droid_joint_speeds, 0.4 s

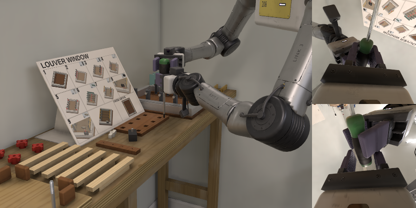R joints 1 50 -33 121 133 -25 -93, 383 -142 246, 37 93 0, -93 37 0, 48. L joints 24 18 -71 105 -26 -9 55, 382 -144 202, 42 -91 0, 91 42 0, 33. Torso joints 591. Base. Camera 527 1003 453, -10 -95 -28, -99 10 0

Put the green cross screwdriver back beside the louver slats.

[0.00, 0.00, 0.00, 0.00, 0.00, 0.00, 0.00, 0.69, 0.00, 0.00, 0.00, 0.00, 0.00, 0.00, 0.00, 0.74, 0.000, 0.000, 0.000, 0.000]
